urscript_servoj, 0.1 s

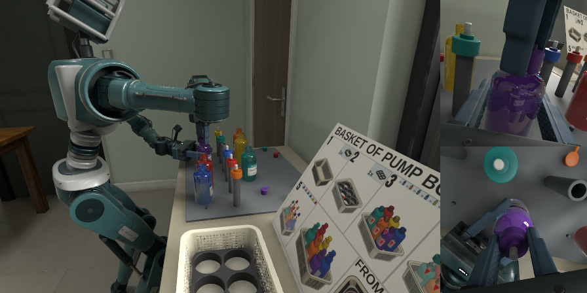R joints 82 62 -82 131 -92 93 66, 335 -220 944, -1 0 -100, 5 -100 0, 31. L joints 40 8 -95 100 -53 -36 -88, 340 -227 895, 51 -86 0, -86 -51 0, 53. Torso joints 381. Base. Camera -114 -1010 1241, 52 78 -34, 82 -57 -4
servoj([1.4263, 1.0815, -1.4241, 2.2944, -1.6021, 1.6306, 1.1526]) # right
rq_move(182) # right
servoj([0.6941, 0.1347, -1.6524, 1.7456, -0.9192, -0.6265, -1.5363]) # left
rq_move(132) # left
set_torso([0.381])
set_base([0.000, 0.000, 0.0000])

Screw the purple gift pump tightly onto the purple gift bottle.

servoj([1.4224, 1.0830, -1.4260, 2.2922, -1.6089, 1.6260, 1.1531]) # right
rq_move(195) # right
servoj([0.6945, 0.1343, -1.6532, 1.7468, -0.9176, -0.6279, -1.5387]) # left
rq_move(155) # left
